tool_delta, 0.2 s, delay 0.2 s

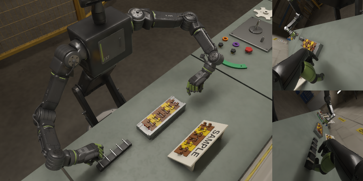R -202 1003 468, 36 93 -2, 70 -26 66, 9, tips 17 30 107, 17 65 108, 6 44 75, -10 40 66, -21 39 60. L 308 1004 864, 7 97 -24, 95 1 31, 32, tips 15 -14 124, 15 -79 125, 7 -43 74, -10 -40 66, -21 -40 59. Base. Camera 1066, -2 75 66, 100 3 0

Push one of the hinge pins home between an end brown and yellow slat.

R503496512500500499492t501507496i502490496m500500499r499500499l500500499 L503502511499499499501t500500500i500499500m500500500r500500500l500500500 B500500500
